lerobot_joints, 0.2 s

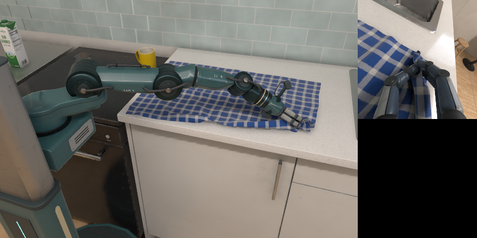R joints 45 17 89 18 -48 24 121, 394 -706 83, 10 -85 -52, -87 -33 36, 0, tips 0 -5 121, 10 5 122, -10 6 123. Torso joints 695. Camera -503 -665 699, 75 31 -58, 36 -93 -4
{"j1.pos": 45.5, "j2.pos": 17.3, "j3.pos": 88.8, "j4.pos": 17.5, "j5.pos": -47.7, "j6.pos": 23.7, "j7.pos": 121.0, "grip.pos": 0, "thumb_x.pos": 0.0, "thumb_y.pos": -5.3, "thumb_z.pos": 120.6, "index_x.pos": 9.7, "index_y.pos": 5.1, "index_z.pos": 121.8, "middle_x.pos": -9.7, "middle_y.pos": 5.7, "middle_z.pos": 122.7, "t1.pos": 694.7}

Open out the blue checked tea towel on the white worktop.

{"j1.pos": 45.5, "j2.pos": 17.3, "j3.pos": 88.8, "j4.pos": 17.5, "j5.pos": -47.7, "j6.pos": 23.7, "j7.pos": 121.0, "grip.pos": 33, "thumb_x.pos": 0.0, "thumb_y.pos": -26.3, "thumb_z.pos": 121.6, "index_x.pos": 9.7, "index_y.pos": 25.1, "index_z.pos": 122.8, "middle_x.pos": -9.7, "middle_y.pos": 24.7, "middle_z.pos": 122.7, "t1.pos": 694.7}
